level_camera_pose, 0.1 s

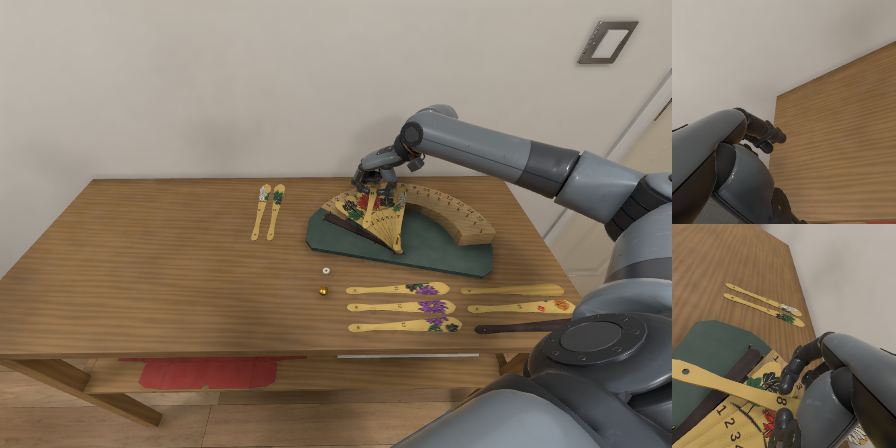R 91 470 559, 0 100 -4, -89 2 46, 5, tips 17 30 107, 25 60 108, 6 44 66, -13 41 59. L -487 273 206, 0 100 0, 42 0 -91, 96, tips 17 13 122, 29 -106 123, 6 -107 125, -18 -107 121. Base. Head -25 46. Camera 568, 0 72 70, 100 0 0
R523617390500600496411502546005t500500500i500500500m500500500r500500500 L378568301500600500542500409096t500500500i500500500m500500500r500500500 B500500500 E500500

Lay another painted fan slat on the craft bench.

R514618391500600495409502542001t501503499i500498499
